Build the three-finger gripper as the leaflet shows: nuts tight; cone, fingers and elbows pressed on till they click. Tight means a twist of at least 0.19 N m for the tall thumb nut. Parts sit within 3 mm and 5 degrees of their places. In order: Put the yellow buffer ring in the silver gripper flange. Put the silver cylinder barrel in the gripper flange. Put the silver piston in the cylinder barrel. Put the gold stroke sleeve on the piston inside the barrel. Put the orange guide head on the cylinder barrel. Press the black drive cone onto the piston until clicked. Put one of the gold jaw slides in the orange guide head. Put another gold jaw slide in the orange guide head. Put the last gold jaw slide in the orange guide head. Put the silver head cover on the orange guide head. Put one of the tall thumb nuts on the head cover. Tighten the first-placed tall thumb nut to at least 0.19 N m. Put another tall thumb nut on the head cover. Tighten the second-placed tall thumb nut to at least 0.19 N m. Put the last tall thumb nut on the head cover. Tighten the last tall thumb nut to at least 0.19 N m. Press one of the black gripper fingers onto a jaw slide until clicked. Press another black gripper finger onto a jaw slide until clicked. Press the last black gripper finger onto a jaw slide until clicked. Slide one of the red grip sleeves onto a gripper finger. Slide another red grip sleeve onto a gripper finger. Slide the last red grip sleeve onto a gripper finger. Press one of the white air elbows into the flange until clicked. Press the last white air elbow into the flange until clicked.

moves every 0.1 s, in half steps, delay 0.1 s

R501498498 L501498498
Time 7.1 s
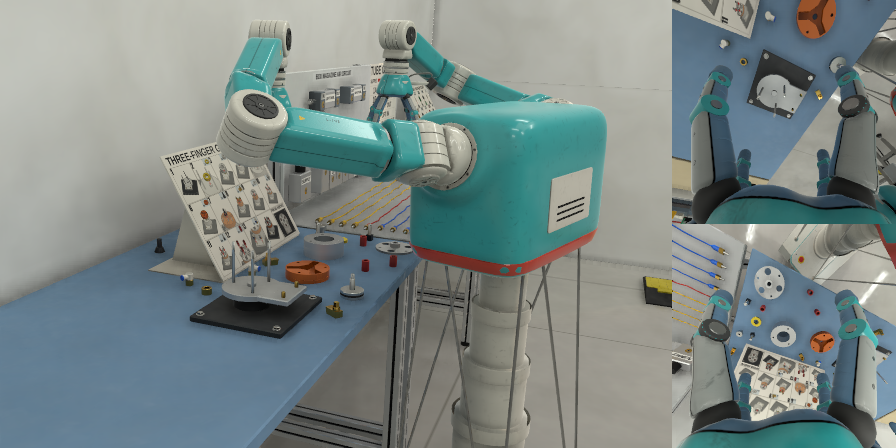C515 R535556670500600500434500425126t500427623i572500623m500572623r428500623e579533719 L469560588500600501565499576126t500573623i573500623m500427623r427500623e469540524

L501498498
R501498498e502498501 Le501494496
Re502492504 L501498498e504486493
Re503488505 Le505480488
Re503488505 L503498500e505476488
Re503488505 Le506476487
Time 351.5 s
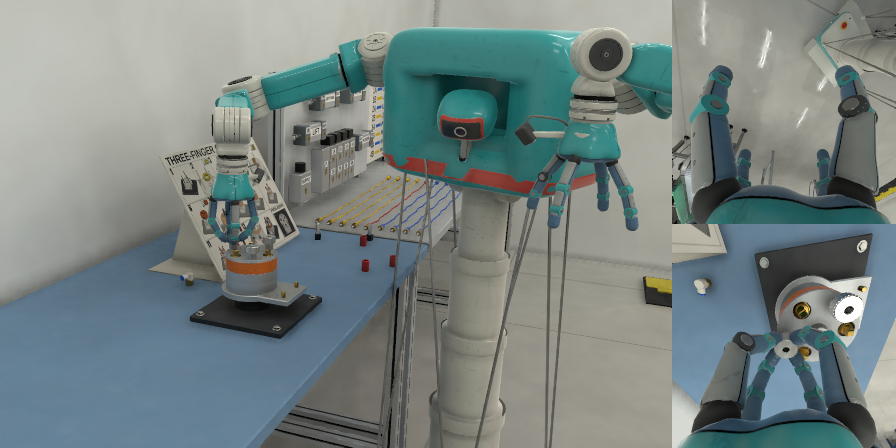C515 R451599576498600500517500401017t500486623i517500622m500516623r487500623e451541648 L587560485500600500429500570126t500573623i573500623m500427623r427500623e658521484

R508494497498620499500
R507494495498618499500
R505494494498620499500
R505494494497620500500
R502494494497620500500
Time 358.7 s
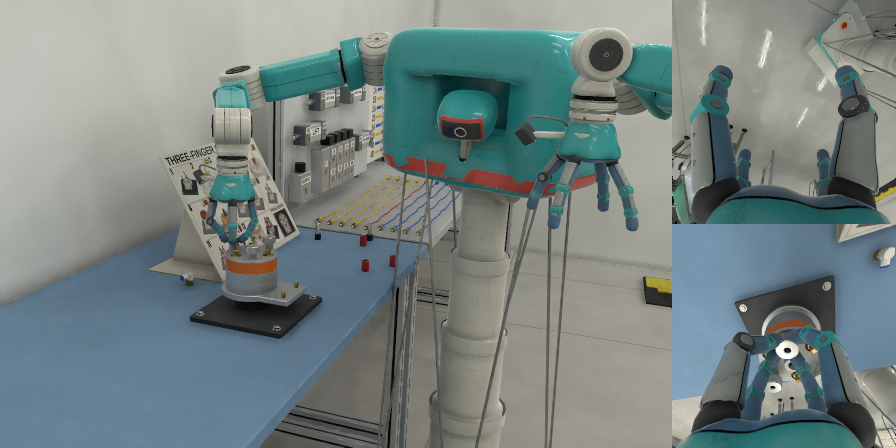C515 R451599576498600500600502506017t500487622i518500623m500517623r487500622e449535647 L587560485500600500429500570126t500573623i573500623m500427623r427500623e658521484

R507496504498620499500
R509494502500622497500m501465474r530501477
R510496501500622497500i464501473m501465474r530501477
R511496499500622500500m502465474r530501477e503510500
R510494498500620500500i464501474m502465474r530501477e504512498
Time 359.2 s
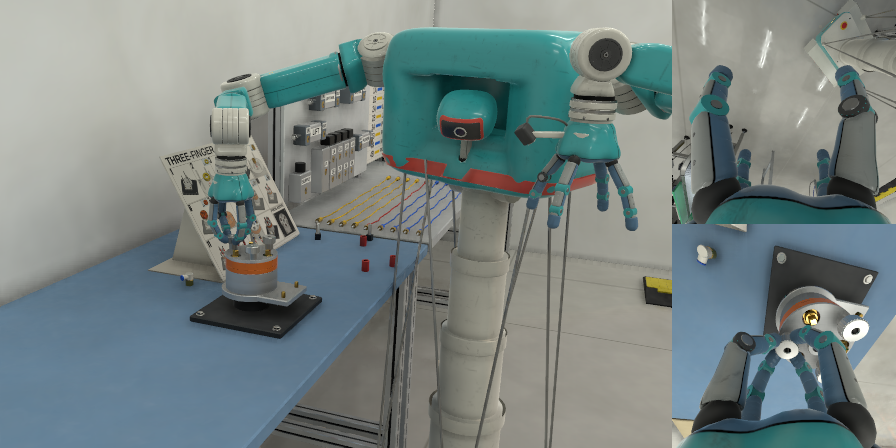C515 R451600576499600500549501413017t500487622i518500623m500517623r487500622e451540648 L587560485500600500429500570126t500573623i573500623m500427623r427500623e658521484

R511494496498620499500i464501474m502465474r530501477e506518500
R510494495497620500500i464501474m502465474r530501477e507520498
R508494494497622500500t501522485i464501473m502465473r530501477e507520498
R507494492498622499500t501522485i464501473m502465473r530501477
R507494492498620499500t501522485i464501473m502465474r530501477
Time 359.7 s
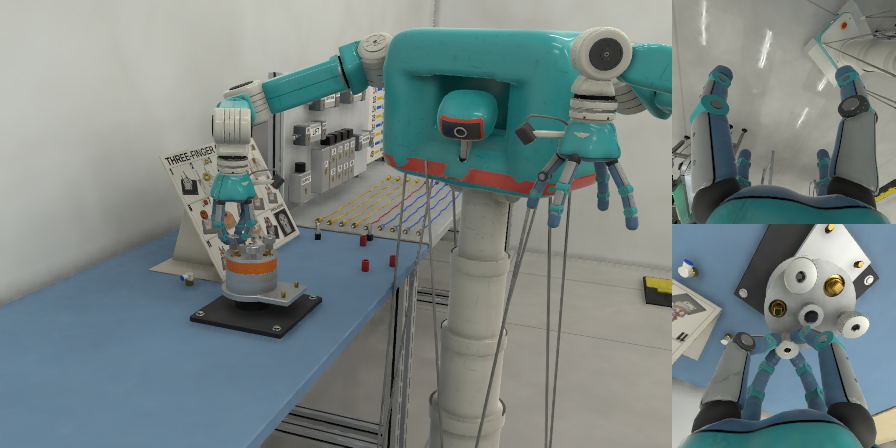C515 R452600577499600501443500418017t500487622i518500623m500517623r487500622e452544649 L588560486500600500429500570126t500573623i573500623m500427623r427500623e658521484

R505494491497620500500t501522485i464501473m502465474r530501477
R502494491499622502500t501522485i464501473m502465474r530501477
R501494493499622502500t501522485i464501473m503465474r530501477
R499494492499622502500t501522485i464501473m503465474r530501477
R498494493497622500500t501522485i464501473m503465474r530501477e511520496
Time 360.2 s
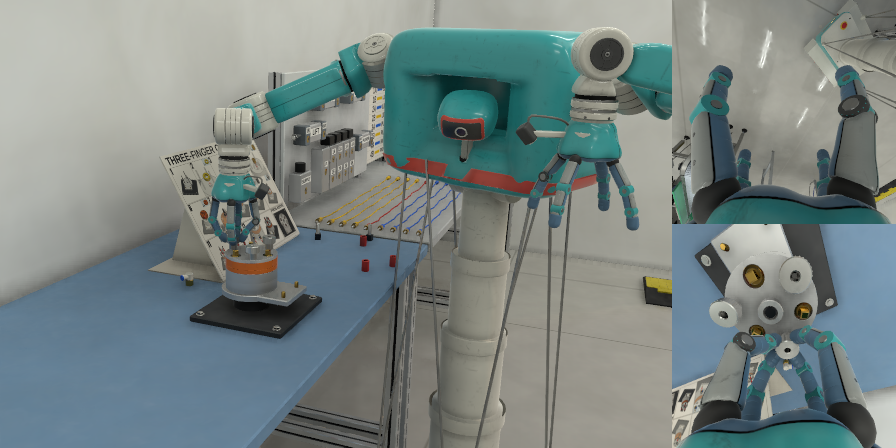C515 R453600577499600501401499514017t500487622i518500623m500517623r487500622e455550649 L588560486500600500429500570126t500573623i573500623m500427623r427500623e658521484

R497494495497622500500t501522486i464501473m503465474r530501478
R495494496499622502500t501522486i464501474m503465474r530502478
R494494498500614500500t501521486i464501474m503465474r530502478
R494494498500574500500t501521486i464502474m503465474r529502478
R494494500499528502500t501521486i464502473m503465474r529502478
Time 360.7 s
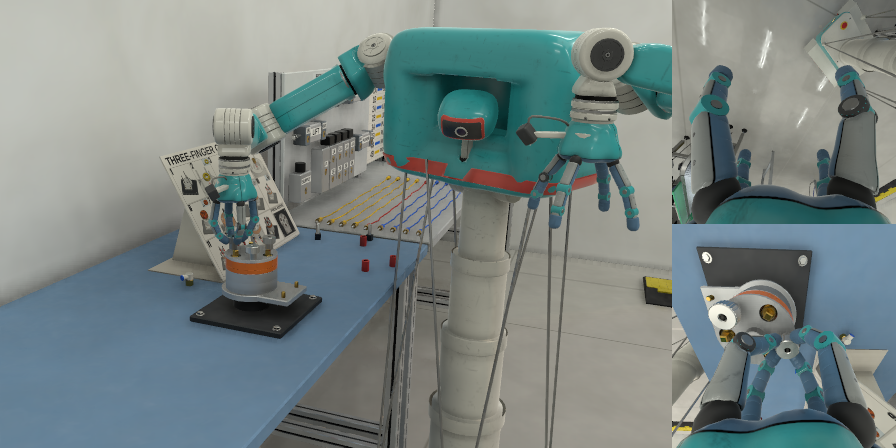C515 R453600576500600500463500593017t500487622i518500623m500517623r487500622e459557647 L588560485500600500429500570126t500573623i573500623m500427623r427500623e658521484

Rt501521486i464502473m503465474r529502478
Rt501521486i464502473m503465474r529502478
Rt501517490i471501482m502472482r523502485
Rt500506497i489501495m501489495r509501496
R494494500500496500500t500499500i501500500m500501500r499500500
R494494500500490500500t500498500i502500500m500502500r498500500
R496496502499478502500t500497500i503500500m500502500r498500500
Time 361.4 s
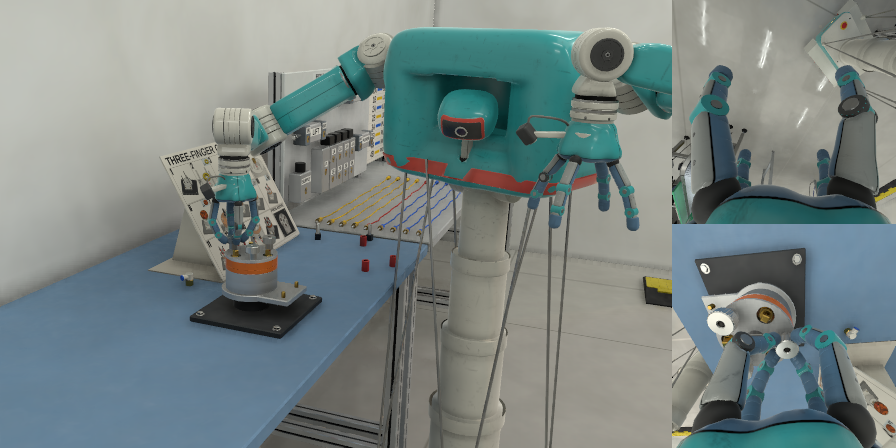C515 R453600576500600500466500594021t500485623i520500624m500519624r485500623e459558647 L588560485500600500429500570126t500573623i573500623m500427623r427500623e658521484

R497496500499440502500t500497499i504500499m500503499r498500499
R499496502502402501500t500489500i508500500m500509499r489500499
R500496500500384500500i506500500m500507500r488500499e480466504
R502496501500382500500m500504500r490500500
R502496501500380500500r496500501
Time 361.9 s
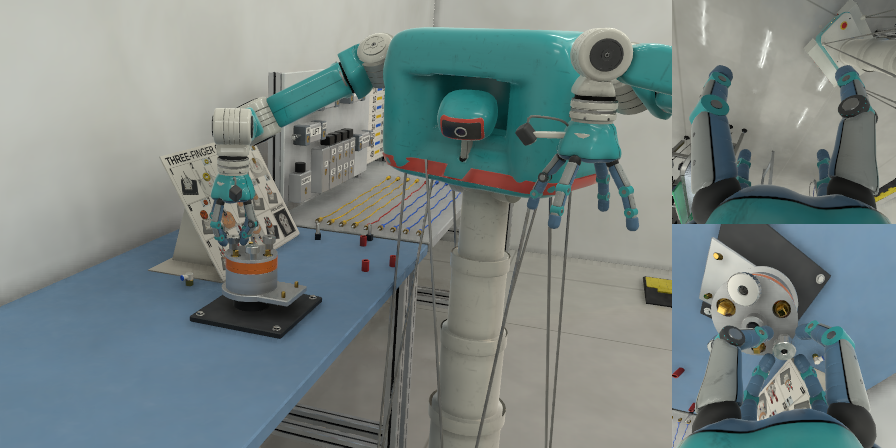C515 R452600576499600500407499537040t500474623i527500623m500527623r473500622e455551648 L588560485500600500429500570126t500573623i573500623m500427623r427500623e658521484

R502496501500380500500r500500501
R501496498500382500500
R502496501500380500500
R502496501500382500500
R502496501500382500500
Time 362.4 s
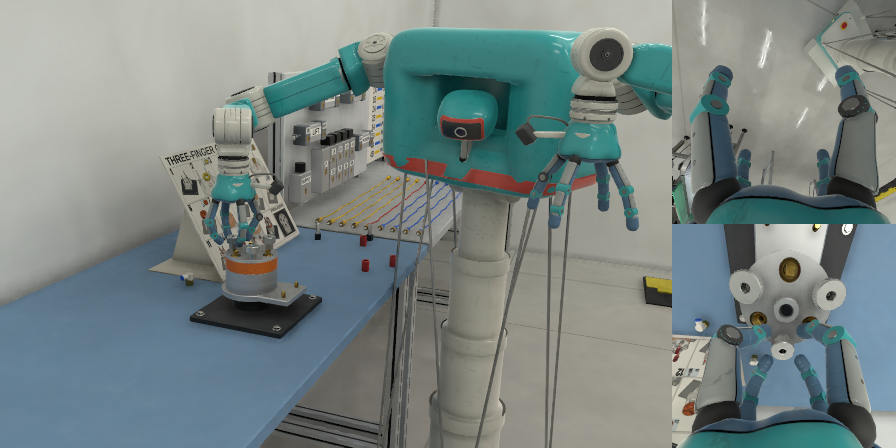C515 R452600576499600500418499442041t500473623i527500623m500527623r473500623e453547648 L588560485500600500429500570126t500573623i573500623m500427623r427500623e658521484

R502496501500380500500
R502496501500382500500
R502496501500382500500
R500496500500382500500
R500496500500382500500
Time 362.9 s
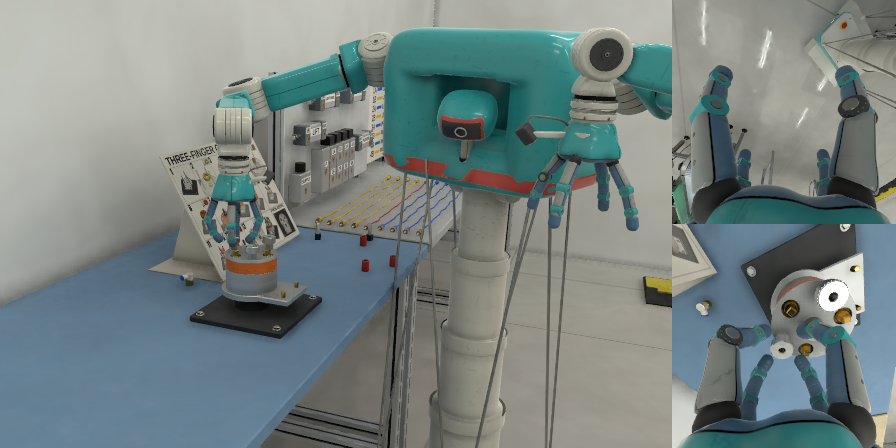C515 R452600576499600500525500403041t500473623i527500623m500527623r473500623e451541648 L588560485500600500429500570126t500573623i573500623m500427623r427500623e658521484

R502496501500380500500
R502496501500380500500e494478498
R502498501500382500500
R500496500500382500500
R502496501500382500500
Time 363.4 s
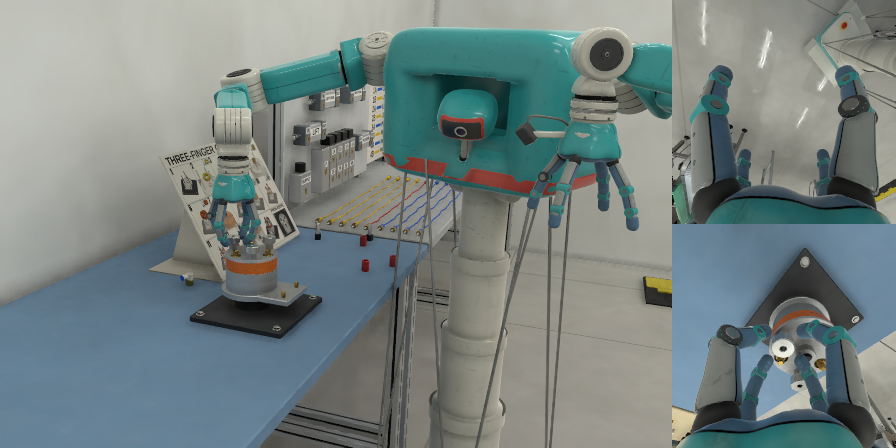C515 R452600576500600500594500467041t500473623i527500623m500527623r473500623e450537647 L588560485500600500429500570126t500573623i573500623m500427623r427500623e658521484

R502496501499380502500
R502498501499380502500
R502496501500382500500
R502496501500382500500
R502496501500380500500
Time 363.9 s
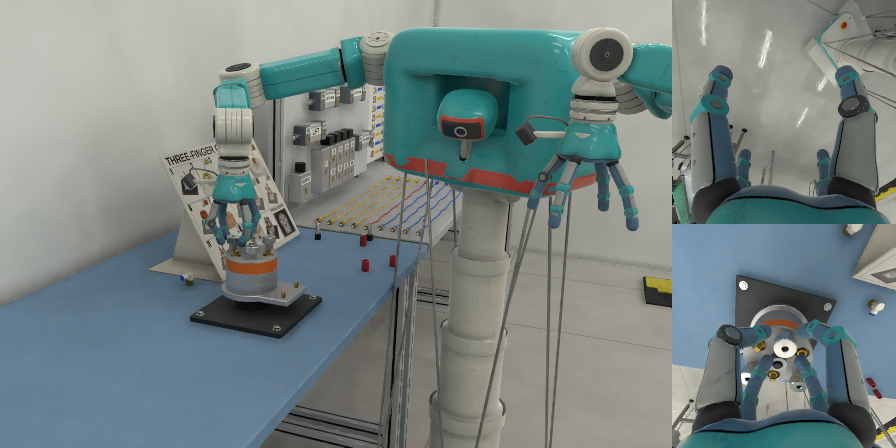C515 R452600576499600500564501577041t500473623i527500623m500527623r473500623e449533647 L588560485500600500429500570126t500573623i573500623m500427623r427500623e658521484

R502496501500388500500
R499496502500430500500
hold
R502496501
hold
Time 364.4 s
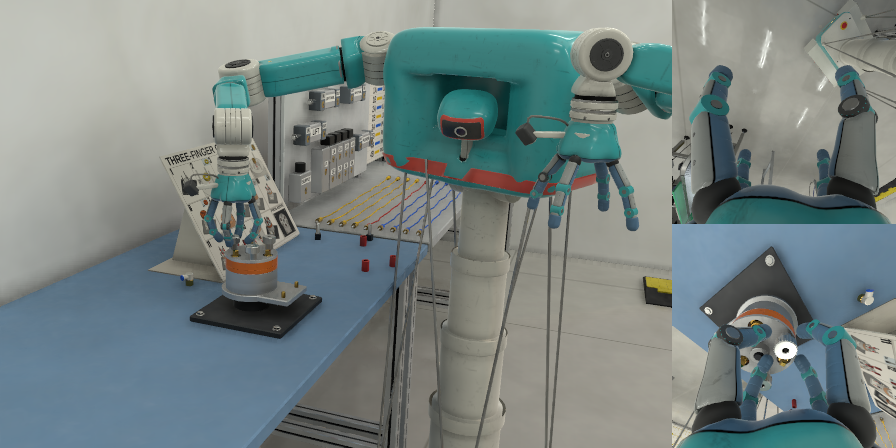C515 R452600576499600500516500599041t500473623i527500623m500527623r473500623e449532647 L588560485500600500429500570126t500573623i573500623m500427623r427500623e658521484

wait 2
Rt500504500i495500500m500496500r506500500
hold
Rt500504500i494500500m500495500r506500500
Rt500504500i494500500m500495500r506500500
Rt500504500i494500500m500495500r506500500
Rt500504500i494500499m500495500r506500499
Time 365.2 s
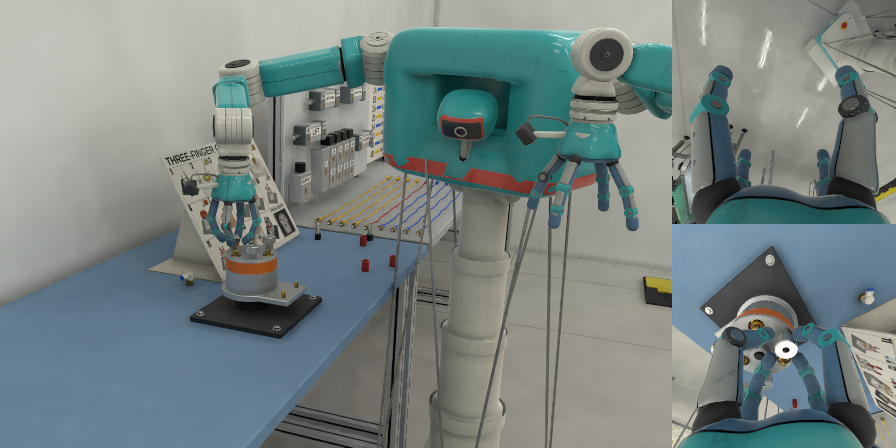C515 R452600576499600500516500599031t500478623i521500623m500522623r479500624e449532647 L588560485500600500429500570126t500573623i573500623m500427623r427500623e658521484

Rt500504500i494500499m500495500r506500499
Rt500504500i499500499m500495500r506500500
Rt500504500m500500499r501500500
Rt500504500m500501499r500500499
Rt500504498i491500496m500491496r509500496
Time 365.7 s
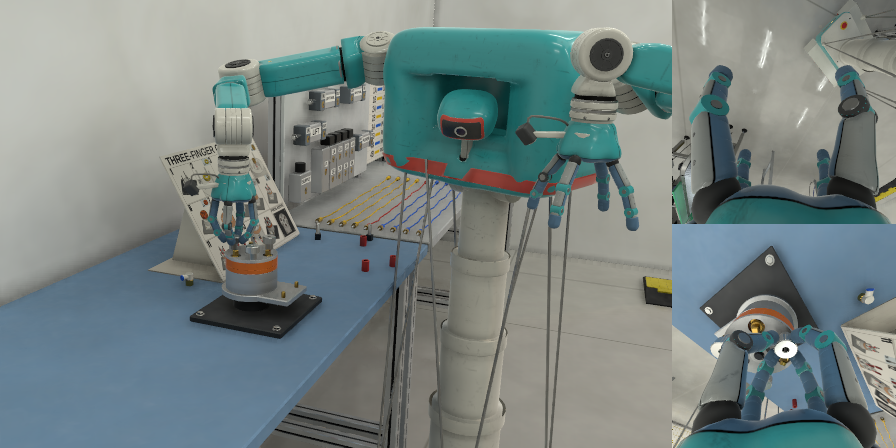C515 R452600576499600500516500599021t500485623i519500623m500519623r484500623e449532647 L588560485500600500429500570126t500573623i573500623m500427623r427500623e658521484

Rt500513492i477500488m500476488r523500487
Rt500521486i467500478m500466478r533500477
Rt500523484i465500475m500465475r534500473
R502496501500526500500t500522485
R502496501500574500500r533500474
R502496501500608500500e500504500
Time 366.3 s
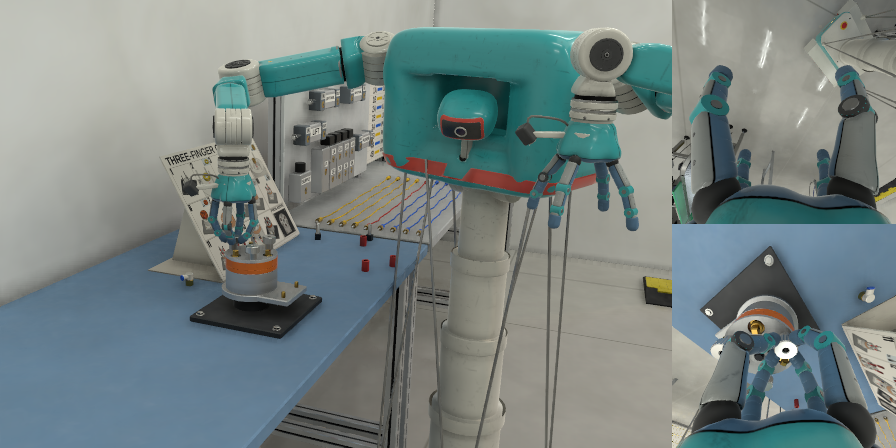C515 R452600576499600500530500595017t500486622i517500622m500516622r487500623e449533647 L588560485500600500429500570126t500573623i573500623m500427623r427500623e658521484

R502496501500618500500
R502496501500620500500
R503496503500620500500
R503496503500622500500
R504496501500620500500
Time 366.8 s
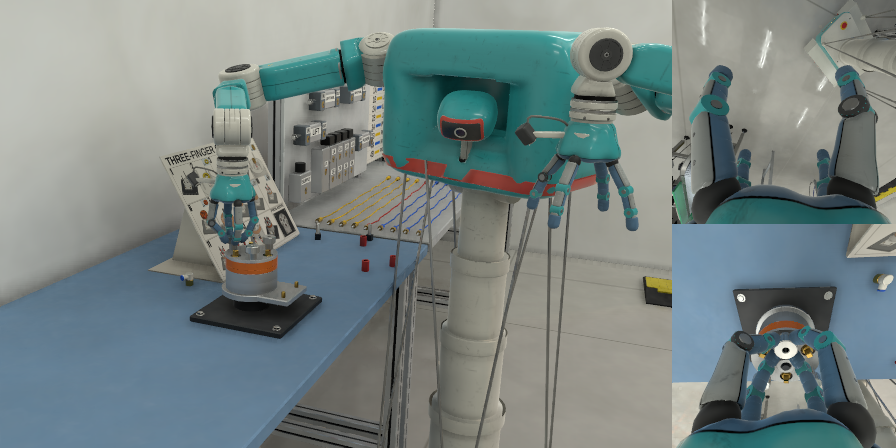C515 R452600576499600500596501528017t500486622i517500622m500516622r487500623e449535647 L587560485500600500429500570126t500573623i573500623m500427623r427500623e658521484

R504496501500620500500
R506496502500620500500
R507496501500620500500
R507496501500620500500e504512498
R506494500498620499500
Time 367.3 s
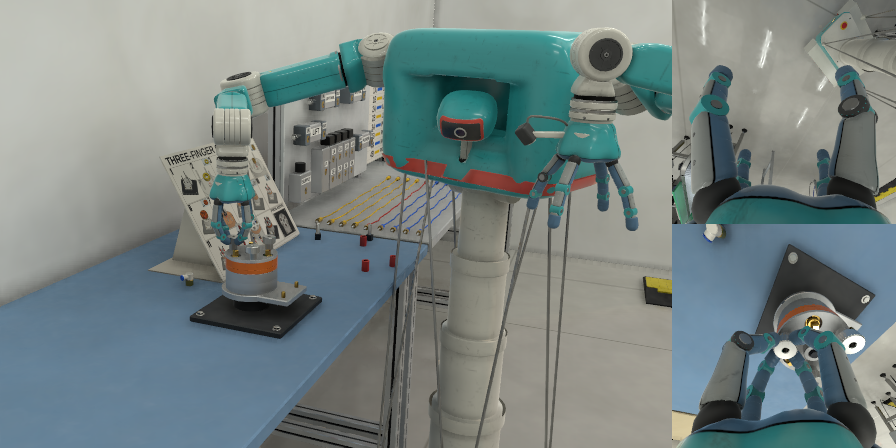C515 R452600576499600500567501426017t500486622i517500622m500516622r487500623e450539648 L587560485500600500429500570126t500573623i573500623m500427623r427500623e658521484

R507496498498620499500
R507496498498620499500
R507494498500620500500
R505494497500620500500
R505494497498620499500
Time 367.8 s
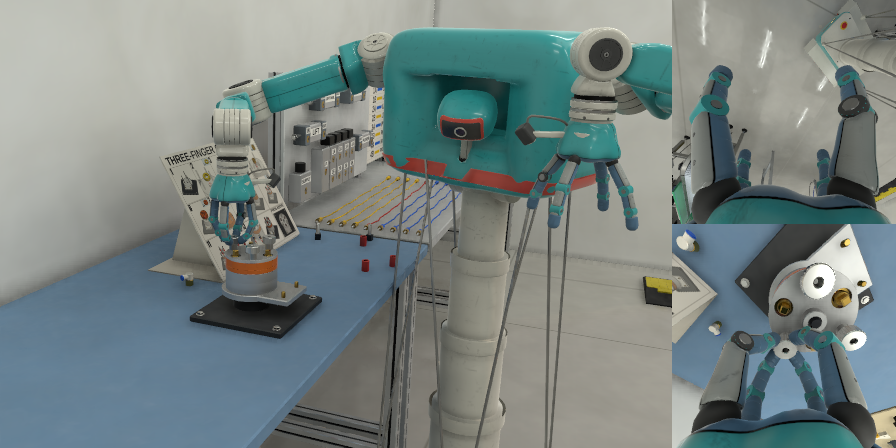C515 R452600577499600500463500407017t500486622i517500622m500516622r487500623e452543649 L588560486500600500429500570126t500573623i573500623m500427623r427500623e658521484

R504494495497620500500e507518498
R504494495497620500500
R502494494497622500500
R502494494498620499500
R501494496498620499500i467501476m500467476
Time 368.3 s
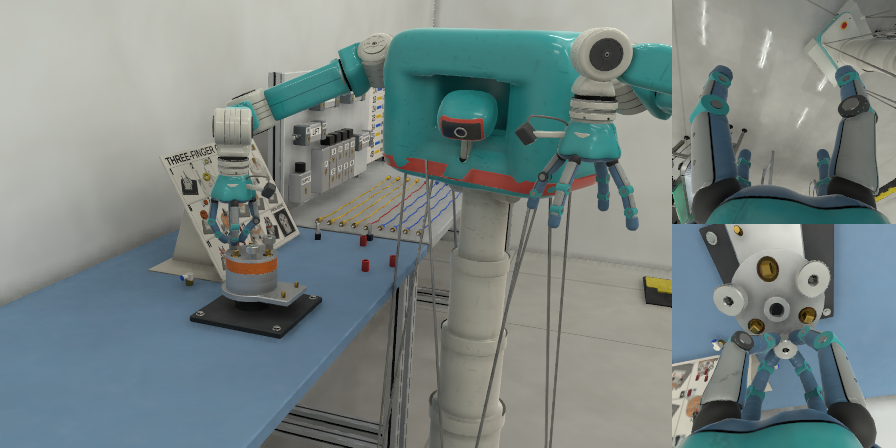C515 R452600577499600500400499492017t500486622i517500622m500516622r487500623e454549649 L588560486500600500429500570126t500573623i573500623m500427623r427500623e658521484

R501494496499622502500e511522496
R498494496499622502500
R498494496499622502500
R497494497500594500500
R498494499500546500500
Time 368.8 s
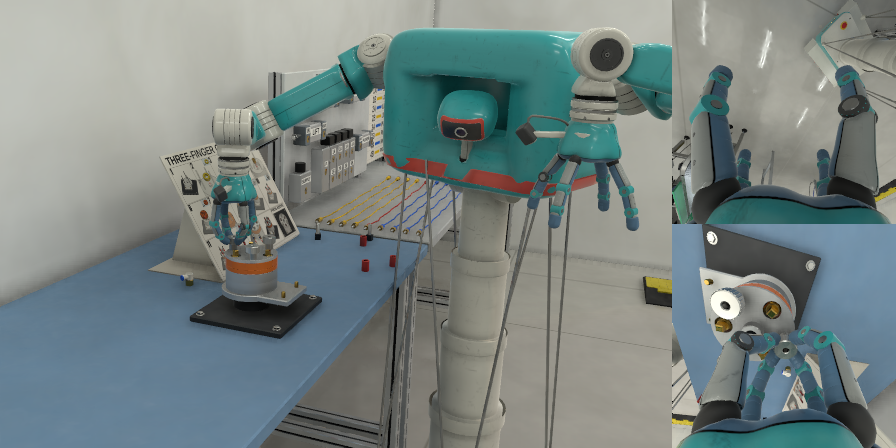C515 R453600576499600501457499590017t500486622i517500622m500516623r487500623e458557647 L588560486500600500429500570126t500573623i573500623m500427623r427500623e658521484

R498494499499514502500
hold
hold
R498494499499496502500t500512493i481500490m500481490r519500489
R498494499499494502500t500499500i499500500m500499500r501500500
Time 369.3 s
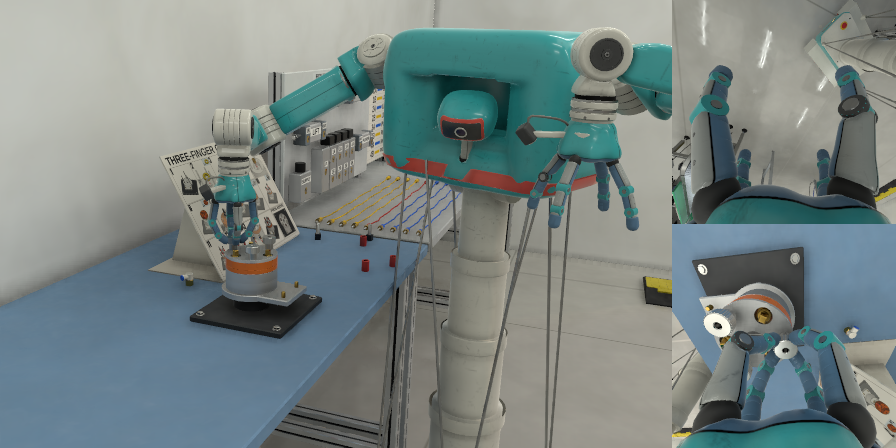C515 R453600576499600501468499595017t500486622i517500622m500516623r487500623e459558647 L588560485500600500429500570126t500573623i573500623m500427623r427500623e658521484

R498494499500488500500t500498500i501500500m500501500r499500500
R498496499500476500500t500498500i502500500m500502500r498500500
R498496499500440500500t500497499i503500499m500503499r497500499
R500496500499402502500t500492500i508500500m500507499r490500499e485472505
R500496500499384502500t500491501i508500500m500509499r488500499
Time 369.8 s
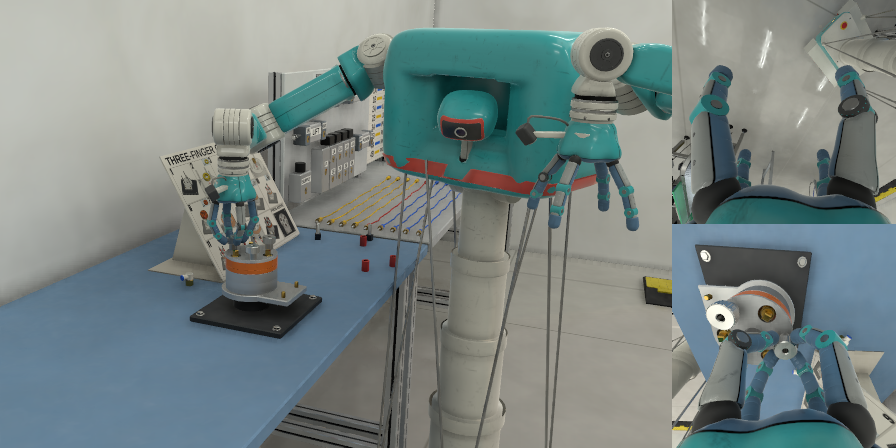C515 R452600576499600501447499585024t500483622i519500623m500520623r483500623e458556647 L588560485500600500429500570126t500573623i573500623m500427623r427500623e658521484

R502496501500380500500t500493501
R502498501501382498500m500503500r496500500
R500498503500382500500
R502496501500382500500t500499500
R502496501500382500500
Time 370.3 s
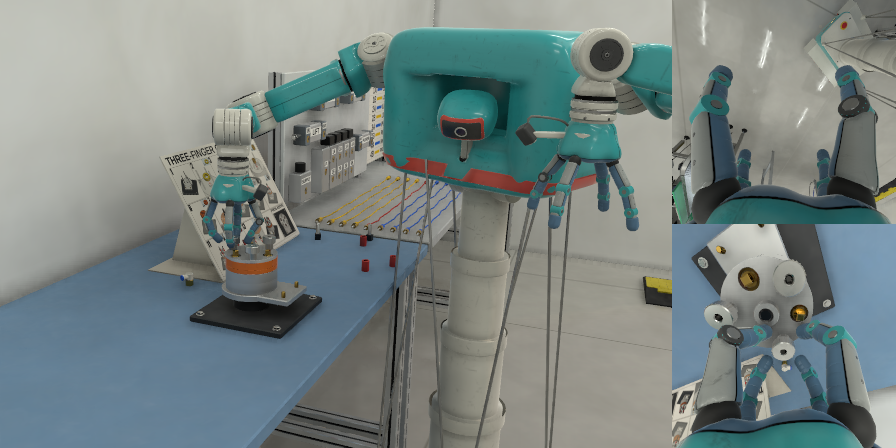C515 R452600576499600500400499493041t500474623i527500623m500527622r472500623e454549648 L588560485500600500429500570126t500573623i573500623m500427623r427500623e658521484

R503496500500380500500
R502496501500380500500
R502496501500380500500
R500496500500382500500
R502496501500382500500
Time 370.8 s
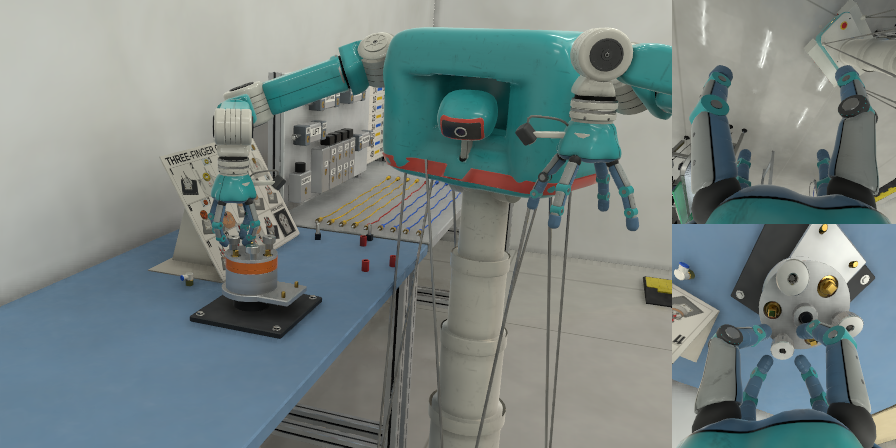C515 R452600576499600500461499408041t500473623i527500623m500527622r472500623e452544648 L588560485500600500429500570126t500573623i573500623m500427623r427500623e658521484

R502496501500380500500e491476498
R502496501500380500500
R500496500500382500500
R500496500500382500500
R502496501500382500500
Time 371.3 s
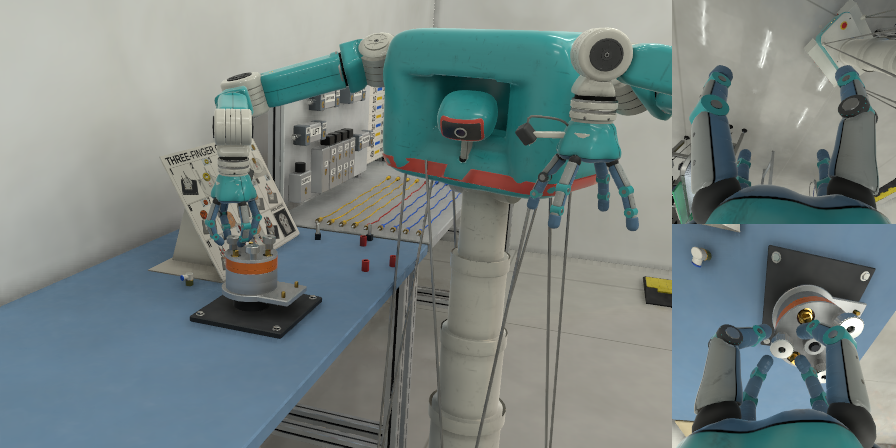C515 R452600576499600500564500423041t500473623i527500623m500527622r472500623e450539648 L588560485500600500429500570126t500573623i573500623m500427623r427500623e658521484

R502496501499380502500
R502496501499380502500
R502496501500382500500
R502498501500382500500
R502496501500382500500
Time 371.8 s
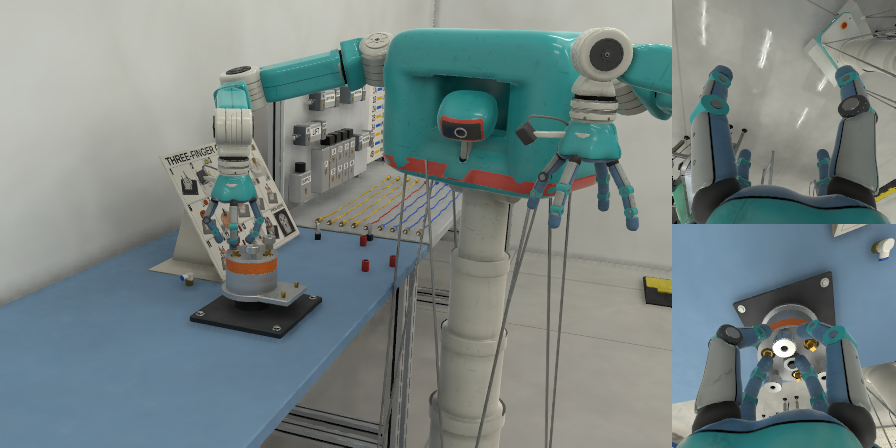C515 R452600576499600500597501523041t500473623i527500623m500527622r472500623e449535647 L588560485500600500429500570126t500573623i573500623m500427623r427500623e658521484

R500496503500382500500
R502496501500380500500e497482497
R502496501500388500500
R500496500499430502500
R500498500500474500500
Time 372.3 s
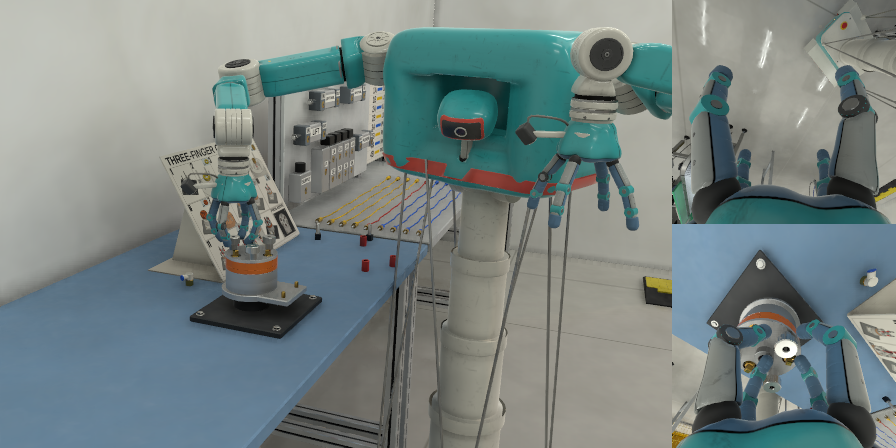C515 R452600576499600500526500597041t500473623i527500623m500527622r472500623e449531646 L588560485500600500429500570126t500573623i573500623m500427623r427500623e658521484

R502496501500496500500
R502496501
hold
Rt500503500i496500500m500497500r503500500
Rt500504500r504500500
Rt500504500i496500500m500497500
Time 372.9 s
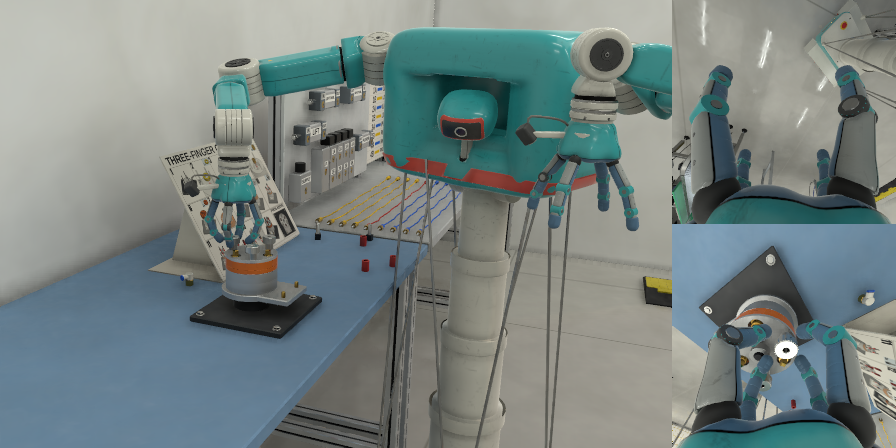C515 R452600576499600500515500599038t500474623i526500623m500526622r474500623e449531646 L588560485500600500429500570126t500573623i573500623m500427623r427500623e658521484

Rt500504500i496500500m500496500r504500500
Rt500504500i496500500r504500500
Rt500504500i496500500m500497500r504500500
Rt500504500i495500500m500496500r504500500
Rt500504500i495500500r504500500
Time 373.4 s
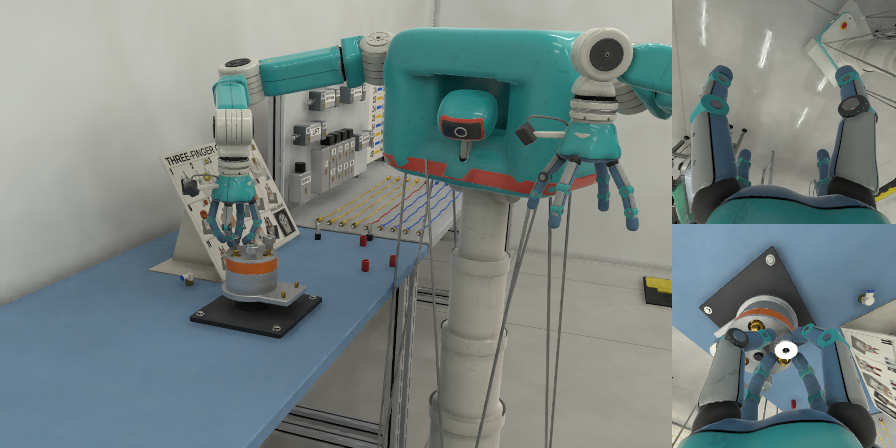C515 R452600576499600500515500599028t500481623i520500623m500521623r479500623e449531646 L588560485500600500429500570126t500573623i573500623m500427623r427500623e658521484

Rt500504501i501500500m500496501r504500501
Rt500504500m500496500r504500500
R502496501500508500500t500499500i501500499m500496500r505500500
R502498501500548500500m500501500r505500500
R502498501500594500500r503500500
